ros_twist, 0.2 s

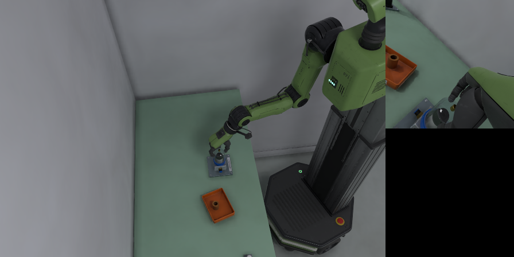R 487 -193 124, 0 0 -100, 99 -12 0, 28, tips 15 17 124, 15 76 125, 7 44 65, -10 41 58. Camera 883 552 1478, -21 -55 -81, -89 45 -7

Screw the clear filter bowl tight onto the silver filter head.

twist: {linear: {x: 0.000, y: 0.000, z: 0.000}, angular: {x: 0.00, y: 0.00, z: 0.00}}
gripper: {position: 0.013}
thumb: {thumb_x: -0.004, thumb_y: -0.015, thumb_z: 0.001}
index: {index_x: -0.002, index_y: 0.010, index_z: 0.001}
middle: {middle_x: 0.000, middle_y: 0.005, middle_z: -0.008}
ring: {ring_x: 0.000, ring_y: 0.007, ring_z: -0.006}
